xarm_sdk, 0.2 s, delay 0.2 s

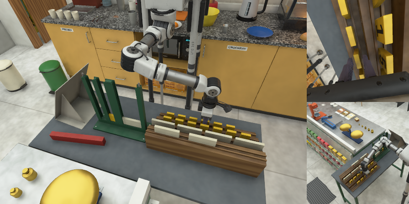R 588 315 52, 0 0 -100, 100 0 0, 26. Base. Camera 1222 302 803, -65 -27 -71, -32 95 -6
arm.set_servo_cartesian([588.1, 314.9, 51.7, -180.0, 0.0, 90.0])
arm.set_gripper_position(199)
base.move(0.0, 0.0, 0.0)

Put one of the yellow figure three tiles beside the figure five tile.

arm.set_servo_cartesian([587.9, 314.9, 40.3, -180.0, -0.1, 90.1])
